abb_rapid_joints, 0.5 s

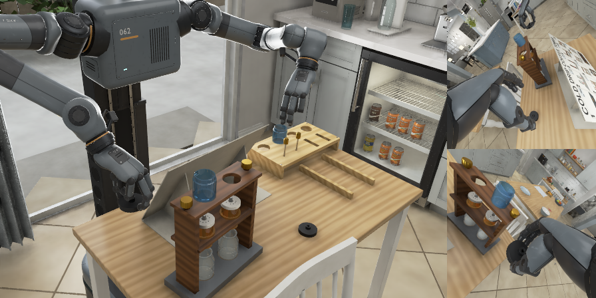R joints 61 104 -84 132 59 -30 41, 510 -295 309, 0 0 -100, 93 36 0, 48, tips 17 12 123, 26 76 125, 6 77 124, -14 43 56. L joints 12 67 -3 121 92 -76 -28, 496 264 352, 0 0 -100, -45 90 0, 77, tips 17 0 124, 28 -93 125, 6 -93 125, -13 -40 66. Torso joints 740. Base. Camera 1259 -703 937, -64 58 -51, 66 75 3
T_ROB_R: MoveAbsJ [61.1,103.8,-83.9,132.1,59.4,-29.7,40.9], vmax, fine, tool0;
T_ROB_R: g_MoveTo 47.6;
T_ROB_R: Set_thumb [16.9,12.5,123.5];
T_ROB_R: Set_index [26.2,76.2,124.6];
T_ROB_R: Set_middle [5.6,77.0,124.4];
T_ROB_R: Set_ring [-13.6,43.1,56.3];
T_ROB_L: MoveAbsJ [12.3,66.9,-3.1,121.1,92.2,-75.9,-27.5], vmax, fine, tool0;
T_ROB_L: g_MoveTo 76.8;
T_ROB_L: Set_thumb [16.7,0.0,123.7];
T_ROB_L: Set_index [27.8,-93.2,125.0];
T_ROB_L: Set_middle [5.6,-93.4,124.6];
T_ROB_L: Set_ring [-13.1,-40.3,66.4];
Set_torso [739.7];
Set_base [0.0,0.0,0.0];

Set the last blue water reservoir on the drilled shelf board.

T_ROB_R: MoveAbsJ [61.1,103.8,-83.9,132.1,59.3,-29.7,40.9], vmax, fine, tool0;
T_ROB_R: g_MoveTo 32.9;
T_ROB_R: Set_thumb [17.7,29.4,121.5];
T_ROB_R: Set_index [25.9,68.8,123.5];
T_ROB_R: Set_middle [5.6,67.9,121.8];
T_ROB_R: Set_ring [-13.4,42.6,56.7];
T_ROB_L: MoveAbsJ [-10.2,67.4,15.4,120.9,97.1,-76.6,-41.0], vmax, fine, tool0;
T_ROB_L: g_MoveTo 77.3;
T_ROB_L: Set_thumb [16.6,-0.1,123.7];
T_ROB_L: Set_index [27.6,-92.9,124.9];
T_ROB_L: Set_middle [5.6,-93.8,125.3];
T_ROB_L: Set_ring [-13.3,-40.2,66.5];
